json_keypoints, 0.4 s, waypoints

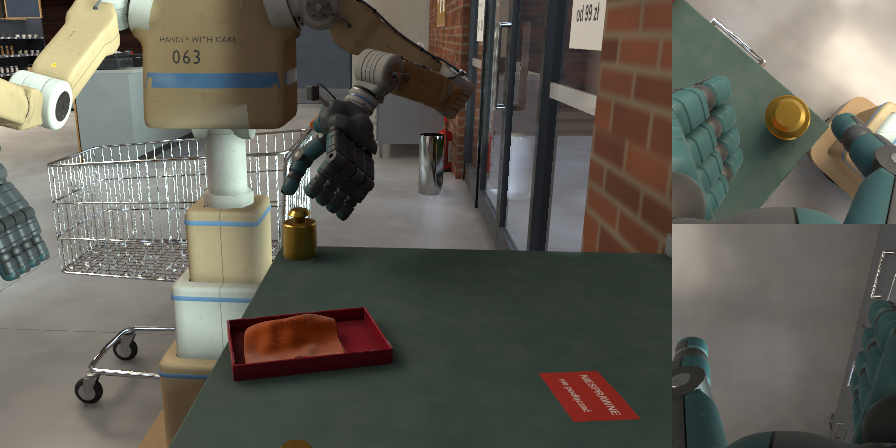R 662 -241 77, 0 0 -100, 0 100 0, 156, tips 0 -96 181, 43 93 184, 14 93 184, -14 93 184, -43 93 184. L 397 266 126, 40 -45 -79, -74 -68 1, 99, tips 0 64 180, 43 -61 183, 14 -61 183, -14 -61 183, -43 -61 183. Camera 1566 424 401, -96 -9 -28, -9 100 -1
{"right": {"points": [661.9, -241.0, 197.2, 661.6, -329.6, 77.5, 661.5, -153.2, 77.0], "thumb": [0.0, -95.8, 180.6], "index": [42.7, 92.9, 183.7], "middle": [14.2, 92.9, 183.7], "ring": [-14.2, 92.9, 183.7], "little": [-42.7, 92.9, 183.7]}, "left": {"points": [348.8, 320.1, 220.9, 353.3, 225.3, 126.3, 441.2, 306.0, 124.9], "thumb": [0.0, 64.1, 180.4], "index": [42.7, -61.0, 183.5], "middle": [14.2, -61.0, 183.5], "ring": [-14.2, -61.0, 183.5], "little": [-42.7, -61.0, 183.5]}}

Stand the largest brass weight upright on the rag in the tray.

{"right": {"points": [661.5, -240.9, 197.4, 661.4, -329.3, 77.6, 661.3, -152.9, 77.3]}, "left": {"points": [350.0, 314.2, 203.4, 358.5, 223.2, 108.6, 438.4, 296.5, 107.4], "thumb": [0.0, 58.1, 180.3], "index": [42.7, -54.9, 183.5], "middle": [14.2, -54.9, 183.5], "ring": [-14.2, -54.9, 183.5], "little": [-42.7, -54.9, 183.5]}}
